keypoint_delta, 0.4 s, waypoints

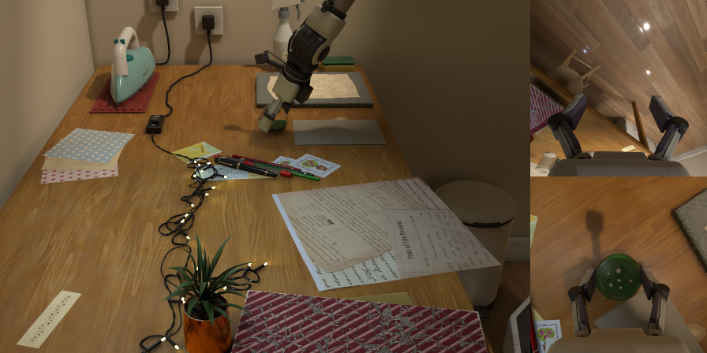R 19 593 1364, -36 91 21, 50 0 87, 69. L 597 377 479, 0 100 0, 72 0 -70, 96. Camera 1366, 0 48 88, 100 0 0

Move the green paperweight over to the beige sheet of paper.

R514463490509501517491501485 L499500500501500500501500500
